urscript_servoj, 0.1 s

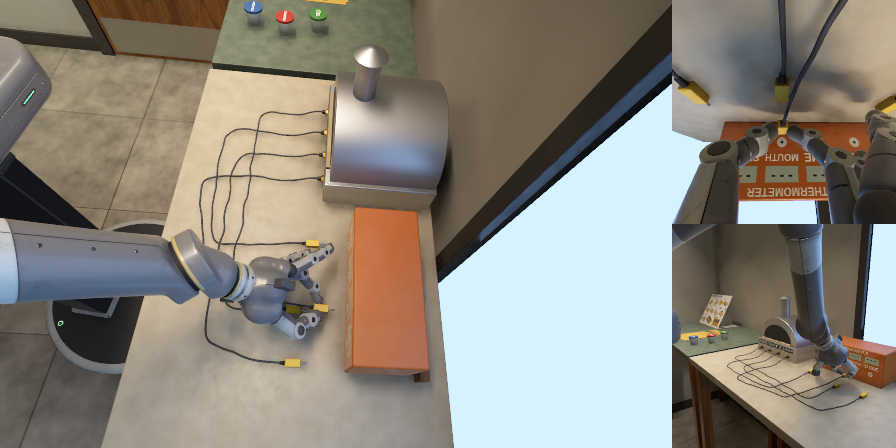R joints 51 61 38 113 14 -24 -138, 691 -114 48, 67 10 -74, -10 99 4, 11, tips 0 -20 176, 30 110 168, 0 14 178, -30 112 168. Torso joints 906. Camera 699 -285 738, 1 46 -89, 99 15 9
servoj([0.8919, 1.0716, 0.6705, 1.9777, 0.2475, -0.4104, -2.4010])
rq_move(237)
set_thumb([0.000, -0.020, 0.176])
set_index([0.030, 0.110, 0.168])
set_middle([0.000, 0.014, 0.178])
set_ring([-0.030, 0.112, 0.168])
set_torso([0.906])

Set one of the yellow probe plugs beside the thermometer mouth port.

servoj([0.9491, 1.0850, 0.6958, 1.9977, 0.1838, -0.3839, -2.4088])
rq_move(255)
set_thumb([0.000, -0.018, 0.175])
set_index([0.030, 0.109, 0.168])
set_middle([0.000, 0.010, 0.176])
set_ring([-0.030, 0.117, 0.164])
